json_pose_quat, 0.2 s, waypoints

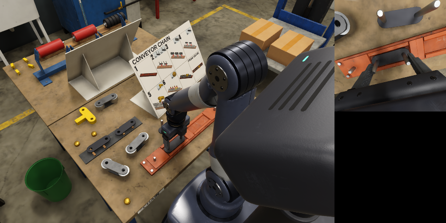R 334 -52 54, 1 0 -100, -1 -100 0, 87. Base. Camera -18 335 858, 46 -45 -77, -70 -71 0
{"arm": {"position": [0.334, -0.052, 0.054], "rotation": [0.002, 1.000, -0.004, 0.003], "gripper": 0.087}, "base": [0.000, 0.000, 0.000]}

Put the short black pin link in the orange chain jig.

{"arm": {"position": [0.333, -0.052, 0.053], "gripper": 0.110}}
